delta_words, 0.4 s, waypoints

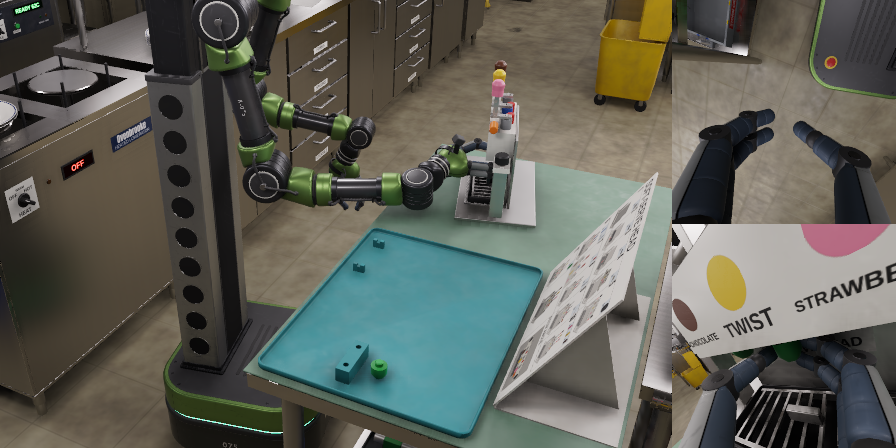R 387 775 1617, 98 -6 20, 21 29 -93, 19, tips 0 -14 145, 12 24 146, -12 20 145. L 44 1095 1943, 19 98 -4, -96 19 20, 20, tips 0 19 145, 12 -18 147, -12 -18 147. Base. Camera 1772, 0 51 86, 100 0 0

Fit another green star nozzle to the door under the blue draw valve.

R up 5 close 15t500506498i500489496m500500500 L right 0 tipaway 0 open 1t500500500i500500500m500500500 B500500500
